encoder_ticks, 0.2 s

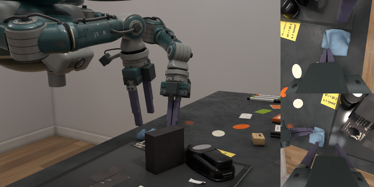R joints 77 3 -76 69 80 -86 55, 375 48 89, -1 23 -97, 14 -96 -23, 58. L joints 79 46 -98 87 97 -58 -42, 389 157 18, 6 -33 -94, -98 -21 1, 3. Torso joints 466. Camera 826 -584 300, -58 79 -20, 81 59 -3
2928,2088,1182,2834,2960,1070,2674,58,2947,2577,931,3033,3155,1384,1569,3,466

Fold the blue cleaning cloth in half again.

2927,1975,1146,2708,2902,1112,2675,52,2953,2579,934,3038,3156,1378,1574,3,466
